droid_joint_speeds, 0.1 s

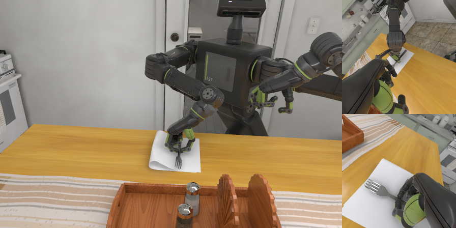R joints 90 -15 -97 80 -123 102 -40, 461 150 2, 16 19 -97, 73 -68 -1, 0, tips 18 37 107, 19 54 107, 7 44 65, -10 42 58, -22 41 52. L joints 90 93 -57 112 128 -92 -35, 307 361 191, -1 0 -100, -41 91 0, 28, tips 16 -17 106, 16 -78 108, 6 -43 74, -10 -40 66, -22 -39 60. Torso joints 389. Camera 987 690 514, -60 -67 -44, -75 66 3

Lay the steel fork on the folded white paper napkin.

[0.00, 0.00, 0.00, 0.00, 0.00, 0.00, 0.00, 0.99, 0.008, -0.021, -0.001, 0.007, 0.020, -0.001, 0.000, 0.000, 0.000, 0.000, 0.000, 0.000, 0.000, 0.000, 0.000, 0.00, 0.00, 0.00, 0.00, 0.00, 0.00, 0.00, 0.71, 0.000, 0.000, 0.000, 0.000, 0.000, 0.000, 0.000, 0.000, 0.000, 0.000, 0.000, 0.000, 0.000, 0.000, 0.000, 0.000]
